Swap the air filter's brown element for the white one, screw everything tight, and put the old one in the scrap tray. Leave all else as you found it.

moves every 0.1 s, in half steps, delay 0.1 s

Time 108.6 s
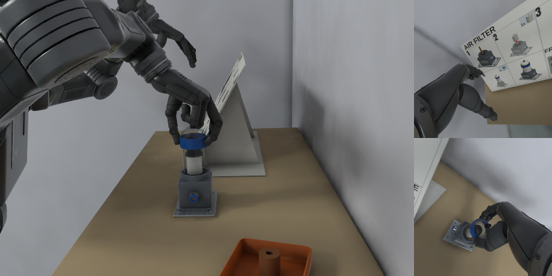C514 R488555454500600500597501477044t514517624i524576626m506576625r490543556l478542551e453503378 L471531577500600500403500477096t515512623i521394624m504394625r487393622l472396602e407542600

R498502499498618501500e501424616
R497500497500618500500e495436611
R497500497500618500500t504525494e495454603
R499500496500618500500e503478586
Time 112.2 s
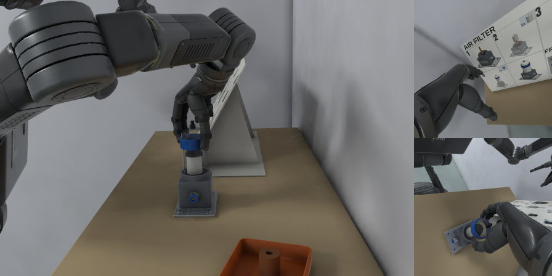C514 R488555454500600500438500579062t515508624i523585625m506585625r490539564l478540559e455508376 L471531577500600500403500477096t515512623i521394624m504394625r487393622l472396602e407542600

R496498499500384500500r500501501e552504598
R498498501498386501500r500501501l501499501
R498498501498386501500r500501501e529492591
R498496501498384499500e508460589
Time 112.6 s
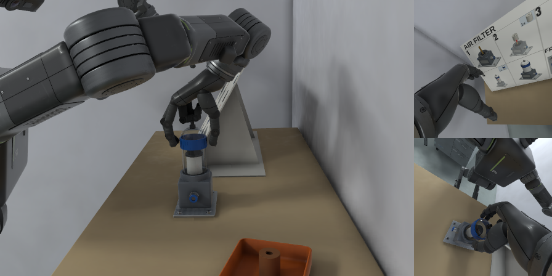C514 R488555454500600501401500511062t515508624i523585625m506585625r490540565l478539559e464509394 L471531577500600500403500477096t515512623i521394624m504394625r487393622l472396602e407543600

R496496499498384499500e483424588
R495496497498384499500e470416581
R497496497498386499500e468434558
R501496496500384500500
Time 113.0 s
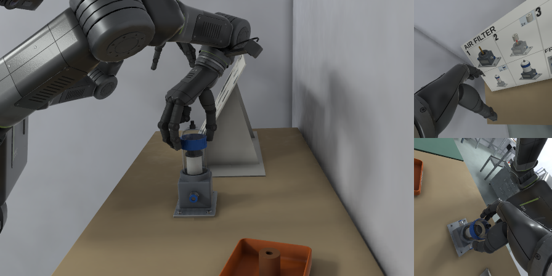C514 R487555454500600500423500436062t515508624i523585625m506585625r490540566l479539560e463498410 L471531577500600500403500477096t515512623i521394624m504394625r487393622l472396602e407542600

R501498498500384500500e472460512
R499498496500384500500
R498496499499386498500e473470476
R498498499500386500500
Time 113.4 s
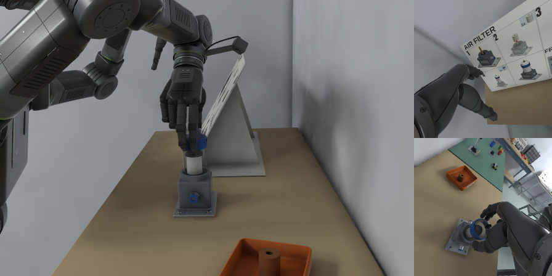C514 R487555454499600500492500400062t515508624i523585625m506585625r490540566l479539560e457490412 L471531577500600500403500477096t515512623i521394624m504394625r487393622l472396602e407542600

R499496498500386500500
R499496496500398500500t500506500i500495500m500495500e482498434
R497498497500424500500t500512500i500490500m500489500
R498498499500452500500t500512500i500488500m500488500
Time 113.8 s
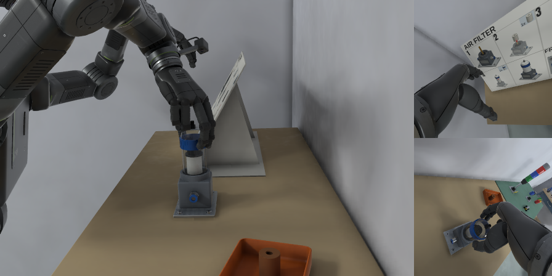C514 R488555454499600500562500421057t515511624i523583626m506583625r490540566l479539560e454488401 L471531577500600500403500478096t515512623i521394624m504394625r487393622l472396602e407542600

R498498501502474499500i500497500m500497500l500500499
R499498498502508499500t501520497i499493499m500494498r500500498l500500498
R498500499500556500500t503535490i499486497m500487495r500500497l501500497
R499500498500594500500t504539487i498482496m499483494e516492572
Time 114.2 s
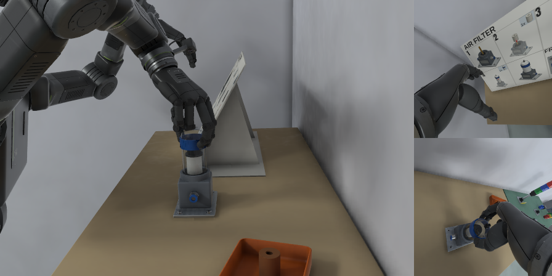C514 R487555454499600500568501427045t515517624i523577626m506577625r490540565l479539559e453489396 L471531577500600500403500477096t515512623i521394624m504394625r487393622l472396602e407542600

R499498498500610500500t504541486i498478495m499480494r500500497l501501497
R501498496500612500500t505539487i498479495r500500497
R501498496498612501500t505535489i498480496m500482495l500500498
R499498496498610501500t504532491i499484497m500485496r500500497l500500498e515512539
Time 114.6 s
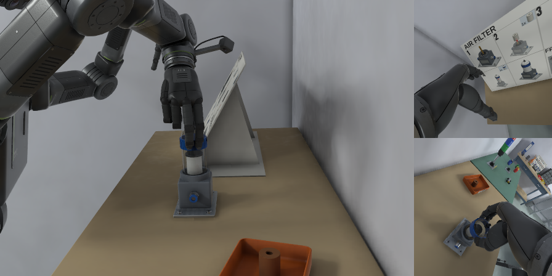C514 R487555454500600501502501400043t514518624i524577625m506576625r490540561l479540555e456488409 L471531577500600500403500477096t515512623i521394624m504394625r487393622l472396602e407542600

R499500496500610500500t504527493i499486497m500488496l500500498
R498500494500612500500t504524495i499488498m500489497r500501497l500501498
R498500494500614500500t503521495i499489498m500490497l500501498e512516499
R498500494498612501500t503520496i499490498m500491498
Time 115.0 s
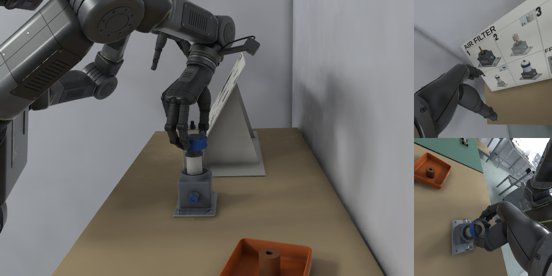C514 R487555454500600501433501426044t514517625i524576625m506576625r490540558l479540553e459491414 L471531577500600500403500477096t515512623i521394624m504394625r487393622l472396602e407542600

R498500494498612501500t503520496m500492498r499501499e507516465
R498500494501610502500t504524495i498489498m500490497l500501499e510530437
R498498494501612502500t504528494i498487498m500488497e505538414
R498498494501614502500t504530493i498486498r500501499e496536404
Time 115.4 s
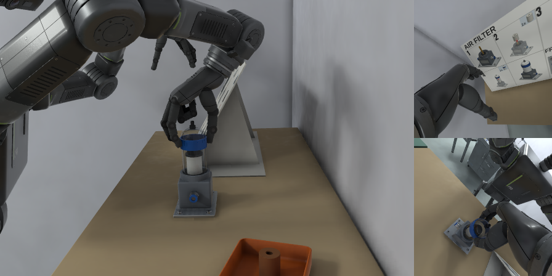C514 R488555454500600500400500492044t514517624i523576625m506576625r490541557l478541552e460494408 L471531577500600500403500477096t515512623i521394624m504394625r487393622l472396602e407542600

R496500495500612500500t505531492m500487496e486534398
R496500495500612500500t505530492i499485497r500501499e473530395
R496500495501612502500t505529492m500487496r500501499e464526400
R496500495502612501500
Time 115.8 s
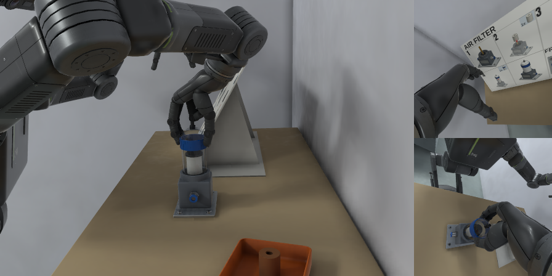C514 R488555454501600499423501564044t514517624i523577625m506576625r490542556l478542551e458501388 L471531577500600500403500477096t515512623i521394624m504394625r487393622l472396602e407542600

R495500495502612499500t505528493i499486497e446516411
R495500495500612500500e447518421
R495498497501610502500
R495498497502590501500t503515497i499492499m500493498
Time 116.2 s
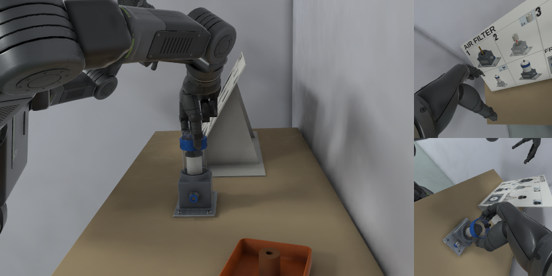C514 R488555454500600499489501599044t514518624i524577625m506576625r490543556l478542551e448504371 L471531577500600500403500477096t515512623i521394624m504394625r487393622l472396602e407542600

R493498498502548499500t500501500i500499500m500499500e472490481
Rt500499500i500501500m500501500
Rt500498500i500501500m500501500
Rt501498500i500502500m500501500
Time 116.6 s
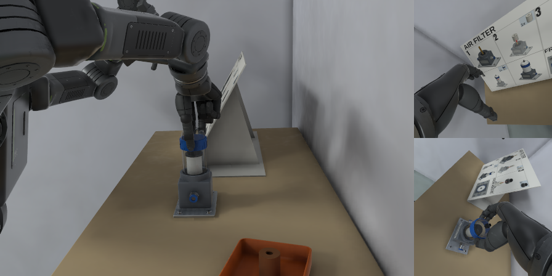C514 R488555454500600500519500598048t513516624i524579625m506578625r490543556l478542551e442502366 L471531577500600500403500477096t515512623i521394624m504394625r487393622l472396602e407542600

Rt501498500i500502500m500502500
Rt501492500i500507500m500508500r500499502l500499502
Rt501493500i500506500m501509500r500498506l501497503
Rt501495500i500503500m501506500r500499505l501498505
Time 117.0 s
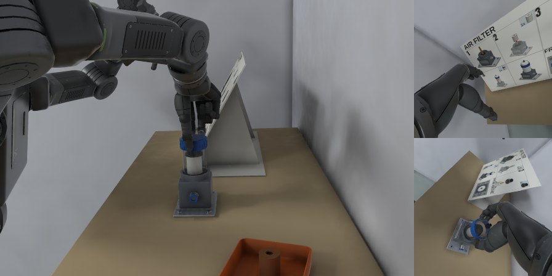C514 R487555454500600500519500598057t514511624i524583625m506583625r490542557l478541552e442502366 L471531577500600500403500477096t515512623i521394624m504394625r487393622l472396602e407542600

R500498500m501500500r500499503l500499503
R501498502m500498500r500500502l500500502
Rr500500502l500500502
Rt500501500r500500502
